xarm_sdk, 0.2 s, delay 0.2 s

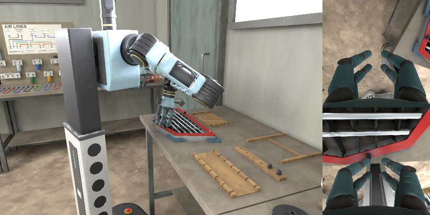R 249 -103 65, -27 2 -96, -34 -94 7, 23, tips 18 -20 131, 19 19 131, -19 19 131, -19 -19 131. L 398 323 163, 0 0 -100, 0 -100 0, 20, tips 19 18 131, 19 -18 131, -19 -18 131, -19 18 131. Base. Camera -405 -937 467, 59 76 -29, 79 -62 -2
right.set_servo_cartesian([248.6, -102.9, 65.0, 175.7, 14.9, -21.0])
right.set_gripper_position(174)
right.move_thumb(18.2, -19.7, 130.8)
right.move_index(18.6, 19.3, 130.6)
right.move_middle(-18.6, 18.7, 131.0)
right.move_ring(-18.6, -18.8, 130.9)
left.set_servo_cartesian([397.8, 322.7, 163.0, 179.9, 0.1, 0.0])
left.set_gripper_position(155)
left.move_thumb(18.5, 18.5, 131.2)
left.move_index(18.6, -18.0, 131.0)
left.move_middle(-18.6, -18.3, 131.3)
left.move_ring(-18.6, 18.4, 131.2)
base.move(0.0, 0.0, 0.0)

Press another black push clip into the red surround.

right.set_servo_cartesian([252.8, -89.6, 64.4, 175.3, 15.0, -21.1])
right.set_gripper_position(168)
right.move_thumb(18.5, -19.0, 130.7)
right.move_index(18.6, 19.0, 130.5)
right.move_middle(-18.6, 18.8, 131.0)
right.move_ring(-18.6, -19.0, 130.9)
left.set_servo_cartesian([398.3, 322.1, 162.9, 180.0, 0.2, 0.0])
left.move_thumb(18.5, 18.7, 131.3)
left.move_index(18.6, -18.6, 131.0)
left.move_middle(-18.6, -18.2, 131.3)
left.move_ring(-18.6, 18.9, 131.0)
